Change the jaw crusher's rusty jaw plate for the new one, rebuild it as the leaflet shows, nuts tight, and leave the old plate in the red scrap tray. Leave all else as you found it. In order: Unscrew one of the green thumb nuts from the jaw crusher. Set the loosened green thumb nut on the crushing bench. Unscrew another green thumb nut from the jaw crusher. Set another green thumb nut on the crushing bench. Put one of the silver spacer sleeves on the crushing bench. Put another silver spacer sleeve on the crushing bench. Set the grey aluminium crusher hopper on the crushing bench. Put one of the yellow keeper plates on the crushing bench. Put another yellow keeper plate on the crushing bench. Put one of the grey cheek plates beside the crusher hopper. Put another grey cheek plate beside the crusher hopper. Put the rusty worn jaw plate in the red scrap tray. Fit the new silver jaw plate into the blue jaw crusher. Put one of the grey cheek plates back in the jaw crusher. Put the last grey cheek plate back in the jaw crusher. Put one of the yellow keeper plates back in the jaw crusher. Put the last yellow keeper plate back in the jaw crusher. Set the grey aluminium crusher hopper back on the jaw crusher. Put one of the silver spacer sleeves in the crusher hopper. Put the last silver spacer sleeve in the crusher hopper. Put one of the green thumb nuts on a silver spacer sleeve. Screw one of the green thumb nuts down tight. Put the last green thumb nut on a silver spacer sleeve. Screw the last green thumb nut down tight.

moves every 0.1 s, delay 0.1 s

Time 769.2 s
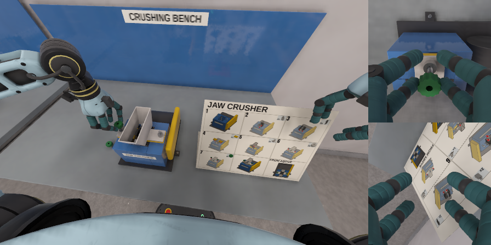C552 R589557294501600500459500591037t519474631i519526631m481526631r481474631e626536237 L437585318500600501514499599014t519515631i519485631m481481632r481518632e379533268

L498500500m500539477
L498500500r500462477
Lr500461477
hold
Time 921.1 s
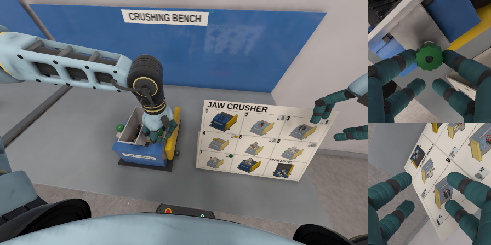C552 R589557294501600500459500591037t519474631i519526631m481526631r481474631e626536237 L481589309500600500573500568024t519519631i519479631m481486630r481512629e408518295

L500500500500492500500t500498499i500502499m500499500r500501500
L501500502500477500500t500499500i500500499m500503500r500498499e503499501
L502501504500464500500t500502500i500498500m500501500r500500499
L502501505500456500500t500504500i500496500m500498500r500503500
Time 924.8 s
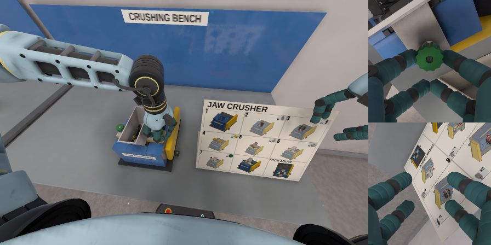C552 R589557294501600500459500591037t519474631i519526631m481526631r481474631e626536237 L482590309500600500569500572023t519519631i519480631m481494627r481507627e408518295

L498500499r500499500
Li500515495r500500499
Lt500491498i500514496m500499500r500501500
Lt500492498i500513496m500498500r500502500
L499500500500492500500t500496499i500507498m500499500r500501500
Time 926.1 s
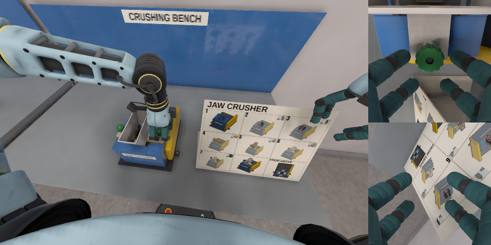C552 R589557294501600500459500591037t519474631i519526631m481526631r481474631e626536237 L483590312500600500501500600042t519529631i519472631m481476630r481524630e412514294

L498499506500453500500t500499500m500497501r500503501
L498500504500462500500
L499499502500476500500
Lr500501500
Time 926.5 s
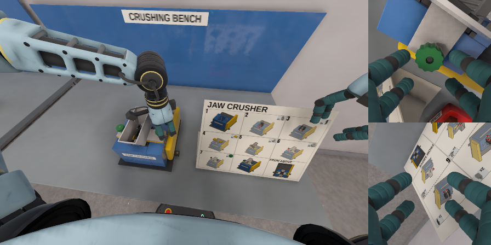C552 R589557294501600500459500591037t519474631i519526631m481526631r481474631e626536237 L483590314499600500453500588041t519528631i519472631m481473631r481527631e413511293

hold
hold
hold
L499500499t500494500i500506500m500505500r500494500
Lt500490500i500511500r500490500e498504501
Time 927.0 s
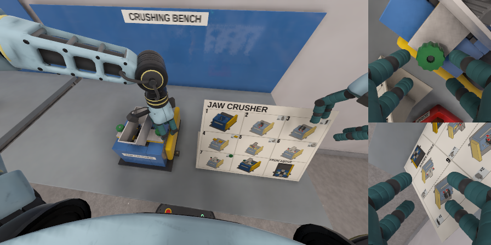C552 R589557294501600500459500591037t519474631i519526631m481526631r481474631e626536237 L483590314499600500448500586040t519528631i519472631m481473631r481528631e413511293

Lt500495500i500507500m500505500r500495500
Lt500498500i500505500m500505500r500495500
Lt500501500i500500499m500505500r500497500
Lt500493498i500510497m500509497r500491497
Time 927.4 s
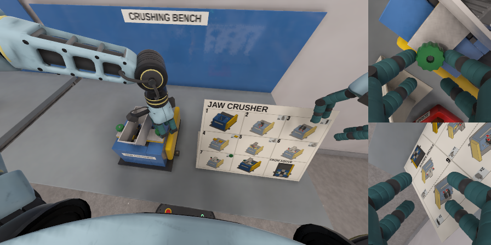C552 R589557294501600500459500591037t519474631i519526631m481526631r481474631e626536237 L483589314500600500448500586028t519522631i519479631m481479631r481520631e413512293

Lt500480492i500529487m500527488r500473487
Lt500469484i500543473m500539474r500460473
L499500499501502500500t500468482i500544469m500535474r500465474
L500500497501515500500t500470485i500542472m500525482r500475482
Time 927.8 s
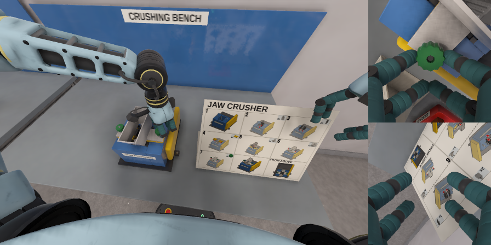C552 R589557294501600500459500591037t519474631i519526631m481526631r481474631e626536237 L483590314500600500448500586023t518520630i519481630m481494625r481504625e413512293

L500499494500530500500t500473488i500539476m500522486r500478486
L500499492500541500500t500475489i500538478m500521487r500479487e497508505
L499499492500545500500t501476489i500536479m500520488r500481488
L498499492500547500500t501477490i500535481m500518489r500482489
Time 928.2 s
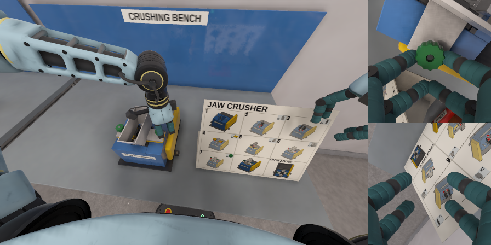C552 R589557294501600500459500591037t519474631i519526631m481526631r481474631e626536237 L483590313500600500479500598022t518519630i519481630m481494626r481504625e411514294

L497499491500547500500t500479491i500533482m500517490r500484490e494509503
L496499491500548500500t500479492i500532484m500516491r500485492
L495499492500548500500t500480492i500531484m500515492r500486492
L494499492501548500500i500531485m500514492e492509501
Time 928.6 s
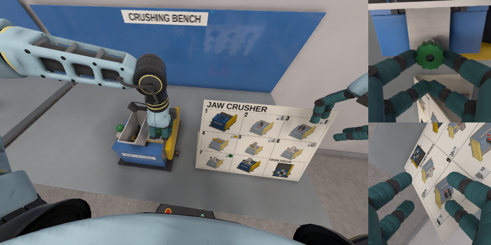C552 R589557294501600500459500591037t519474631i519526631m481526631r481474631e626536237 L483590310500600500532500595022t518519630i519481631m481494626r481504626e410516295

L493499493501545500500t500481493i500530486m500514493r500487493
L494499495500532500500t500482493i500529486m500513493r500488493
L496499498500518500500i500529487m500512494r500488494
L497499499t501482494i500528487r500489494
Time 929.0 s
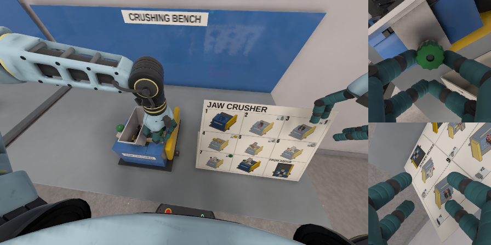C552 R589557294501600500459500591037t519474631i519526631m481526631r481474631e626536237 L482590308500600500570499571023t518520630i519481631m481494626r481504626e408519295

Li500527487m500511494
Lt501483494i500527488r500490495
Lt500483494i500526488m500510495r500491495
L498499501500492500500t500491498i500514496m500505498r500495498
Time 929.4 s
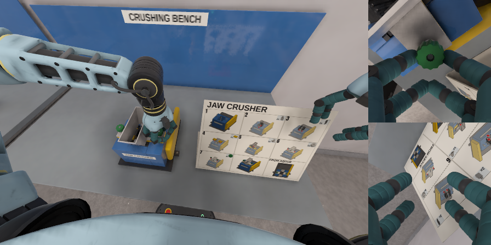C552 R589557294501600500459500591037t519474631i519526631m481526631r481474631e626536237 L481590308500600500573500568023t519520631i519481631m481493626r481505626e407519295

L500499503500477500500t499500500i500501500m500501500r500499500e503498500
L501500505500464500500t500502500i500498500m500498500r500502500
L502500506500456500500t500504500i500496500m500496500r500504500
L502500507500454500500t501508500i500492500m500487502r500514502e508492500
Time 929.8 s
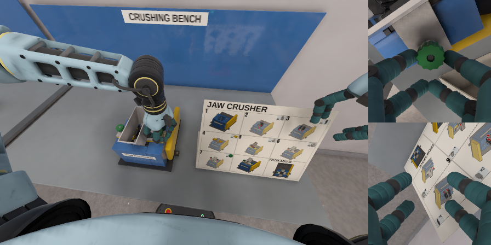C552 R589557294501600500459500591037t519474631i519526631m481526631r481474631e626536237 L482590309500600500553500585028t518523631i519479631m481492627r481506627e409517295

L501500507500453500500t501508500i500492500m500485503r500517504
L500500507501453500500t500503500i500495500m500486503r500516504e506493499
L499500507501453500500m500490502r500511502
L498500507500453500500r500507501
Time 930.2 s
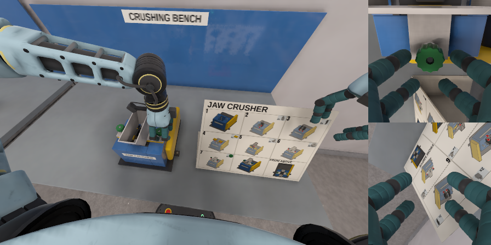C552 R589557294501600500459500591037t519474631i519526631m481526631r481474631e626536237 L483590312500600500501500600042t519529631i519472631m481477630r481522630e411514294

L497499506500453500500m500496501e504493497
L497499505500462500500
L498499502500476500500
hold
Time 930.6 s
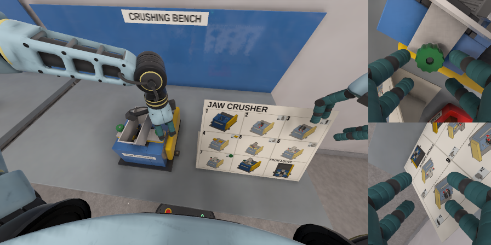C552 R589557294501600500459500591037t519474631i519526631m481526631r481474631e626536237 L482590314500600500453500588041t518528631i519472631m481473631r481527631e412512293

hold
hold
hold
Lt500494500i500506500m500505500r500495500
Lt500489500i500511500r500490500
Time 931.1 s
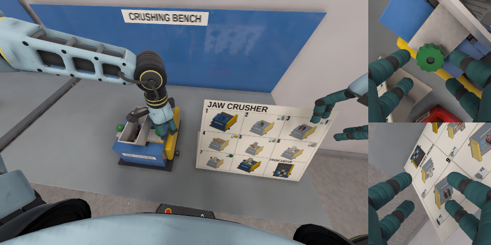C552 R589557294501600500459500591037t519474631i519526631m481526631r481474631e626536237 L482590314500600500448500585040t518528631i519472631m481473631r481527631e412512293

Lt500495500i500505500m500505500r500496500
Lt500495500i500506500m500505500r500496500
Lt500500499m500505500r500497500
Lt500494498i500509497m500508498r500493498
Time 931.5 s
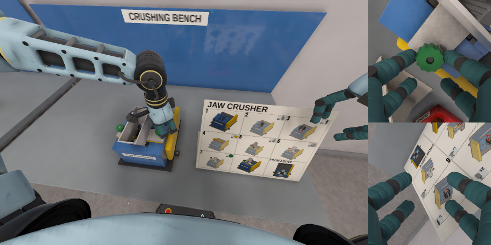C552 R589557294501600500459500591037t519474631i519526631m481526631r481474631e626536237 L482590314500600500448500586026t518521631i519479631m481479631r481521631e412512293

Lt500482493i500526489m500524490r500476490
Lt500472486i500539476m500536478r500464478
L499500499500502500500t500472486i500539476r500469480
L501499497500515500500t500475489i500536479m500519488r500480488
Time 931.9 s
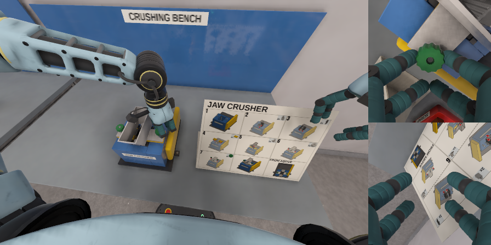C552 R589557294501600500459500591037t519474631i519526631m481526631r481474631e626536237 L482590314500600500448500586021t518519630i519482631m481495625r481505625e412512293

L502499494500530500500t500478491i500533483m500515492r500484492
L502499491501541500500t500480492i500530485m500513493r500487493e498508504
L502499490501545500500t500481493i500528486m500511494r500489494
L501499490500546500500t500482494i500526488m500510495r500491495
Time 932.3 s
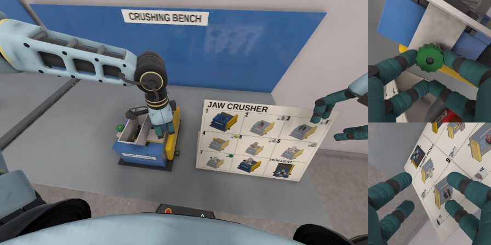C552 R589557294501600500459500591037t519474631i519526631m481526631r481474631e626536237 L483590313500600500479500598022t518519630i519482631m481494626r481505626e412514294

L499499490500547500500t500483494i500524489m500508496r500492496e495509503
L498499490500547500500t500484495i500522491m500507497r500493497
L497499491500547500500t500485495i500521492m500505498r500495498
L496499491500547500500t500486495i500519492m500504498r500496498e493510502
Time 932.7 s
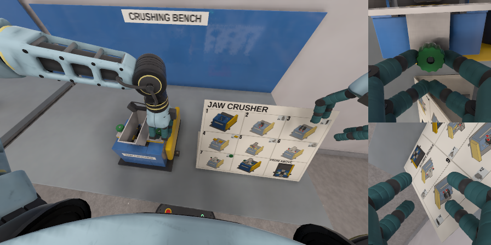C552 R589557294501600500459500591037t519474631i519526631m481526631r481474631e626536237 L483590310500600501533499595022t518520631i519482631m481494626r481505626e410516294

L496498492500544500500t500487496i500518493m500503499r500497499
L497499494500532500500t500488496i500516494m500502499r500499499
Lt500489497m500501500r500499500
L499499497i500515495r500499500
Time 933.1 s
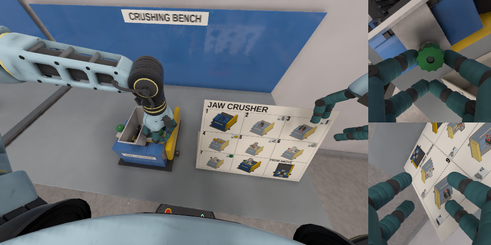C552 R589557294501600500459500591037t519474631i519526631m481526631r481474631e626536237 L482590308500600501571499571023t519520631i519481631m481493627r481506627e408518295

Lm500500499r500499500
Lt500490497i500514495m500499500r500499500
Lt500491497i500513495r500501500
L501499499500492500500t500495499i500507498
L502499501500477500500t499500500i500501500m500501500r500500499e504498501
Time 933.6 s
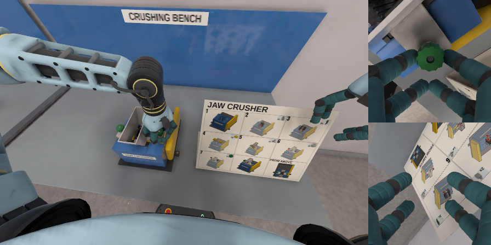C552 R589557294501600500459500591037t519474631i519526631m481526631r481474631e626536237 L481590308500600501573499568023t519520631i519481631m481492627r481507627e408518295

L503499503500464500500t500502500i500498500m500499500r500502500
L503500505500456500500t500504500i500496500m500496501r500504501
L502500507500453500500t500509500i500491500m500487502r500514503e507493500
L501500508500452500500t500509500i500491500m500485503r500516503
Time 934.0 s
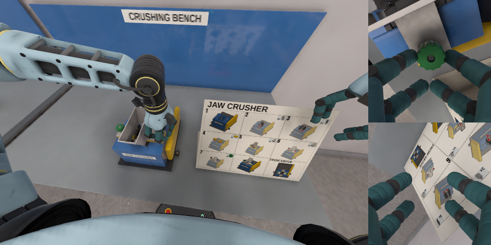C552 R589557294501600500459500591037t519474631i519526631m481526631r481474631e626536237 L482590310500600500541500591030t519524631i519478631m481490628r481510627e410516295

L500499508500453500500t500505500i500495500m500486503r500515503
L499500507500453500500t500499500m500490502r500510502e505493498
L499500506501453500500
L497500506501453500500
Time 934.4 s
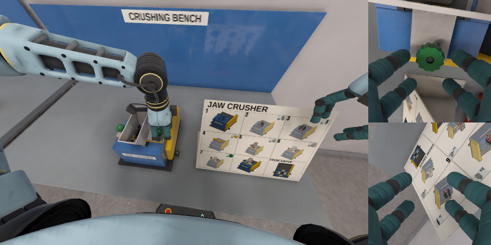C552 R589557294501600500459500591037t519474631i519526631m481526631r481474631e626536237 L483590312500600500487500599042t519529631i519472632m481475631r481525631e412513294

L497500505500462500500m500498500r500502500e502495498
L498500503500476499500
hold
hold
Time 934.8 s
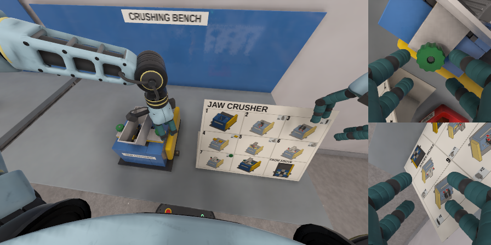C552 R589557294501600500459500591037t519474631i519526631m481526631r481474631e626536237 L483590314500600500449500586041t519528631i519472632m481472631r481528631e412512293

hold
L499499499
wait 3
L498499499
hold
hold
